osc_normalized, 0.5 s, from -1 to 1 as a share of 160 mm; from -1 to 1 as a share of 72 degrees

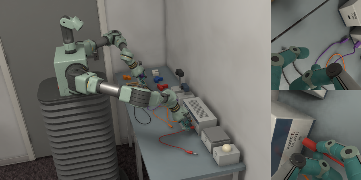R 627 -296 49, 50 -8 -86, -85 13 -51, 17, tips 0 28 100, 8 5 145, -9 9 146. L 479 176 139, 47 -2 -88, 88 -5 47, 31, tips 0 -29 103, 18 -10 146, -19 -10 146. Base. Camera 124 -1620 1033, 14 88 -46, 98 -19 -7

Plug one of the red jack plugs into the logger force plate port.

[0.086, 0.001, 0.012, 0.000, 0.000, 0.000, 0.88, 0.000, 0.000, -0.006, 0.005, 0.001, 0.007, 0.005, -0.006, -0.005, -0.003, 0.001, 0.001, 0.000, 0.000, 0.000, 0.55, 0.000, 0.000, 0.000, 0.000, 0.000, 0.000, 0.000, 0.000, 0.000, 0.000, 0.000, 0.000]
